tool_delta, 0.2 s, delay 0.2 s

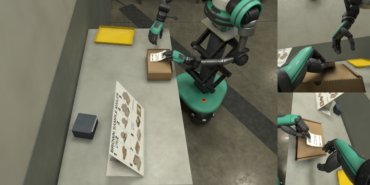R 132 1051 1335, 8 99 12, -58 14 -80, 52, tips 15 13 125, 21 80 125, 4 80 125, -12 81 121, -27 83 109. L 177 1096 1236, -80 41 43, 55 80 26, 0, tips 16 -42 124, 17 -52 125, 6 -46 62, -10 -44 55, -23 -43 50. Base. Camera 1208, 0 77 63, 100 0 0

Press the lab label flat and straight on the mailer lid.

R542570544504498486499t500500500i500500500m500500500r500500500l500499500 L499500500500500500500t503486495i503522489m500500500r500500500l500500500 B500500500
